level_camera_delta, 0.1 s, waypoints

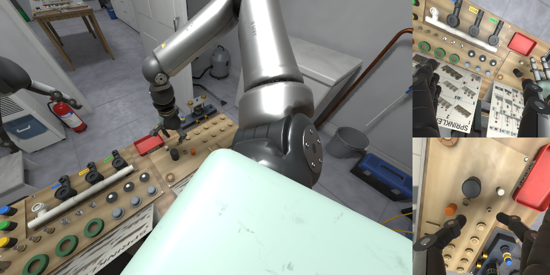R -141 519 406, 0 100 0, -90 0 44, 47, tips 0 -33 145, 23 101 131, 0 31 146, -23 103 129. L -387 258 251, 0 100 0, 54 0 84, 126, tips 0 76 145, 23 -74 147, 0 -74 147, -23 -74 147. Camera 621, 0 79 62, 100 0 0

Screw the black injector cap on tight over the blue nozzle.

R495515460499490500499t500500500i500501499m500499500r500500500 L500501500500500500500
